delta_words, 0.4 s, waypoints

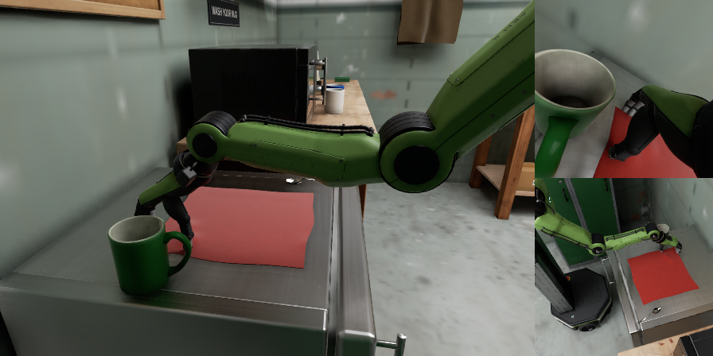R -187 337 550, 0 100 0, -94 0 35, 72, tips 15 3 125, 21 90 125, 4 90 126, -13 91 122. Camera 354, -1 37 93, 100 2 0

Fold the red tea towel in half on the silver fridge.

R right 1 down 5 tipaway 0 open 1t500499500i500500500m500500500r500500500
